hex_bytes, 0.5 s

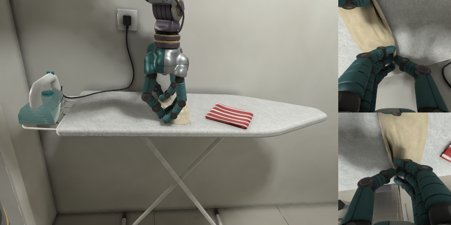R 6 348 724, 2 100 0, 100 -2 -6, 0, tips 0 -11 229, 37 9 233, 0 17 235, -37 9 232. L -4 350 929, 2 100 -1, -96 2 29, 0, tips 0 11 229, 37 -10 233, 0 -17 235, -37 -10 233. Camera 1262, 3 43 90, 100 -7 0

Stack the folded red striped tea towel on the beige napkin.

800800800800800800D8F80074782680089381480089A81180088E814800800800800800800D8C8008A881680076E80D80077680E800780807
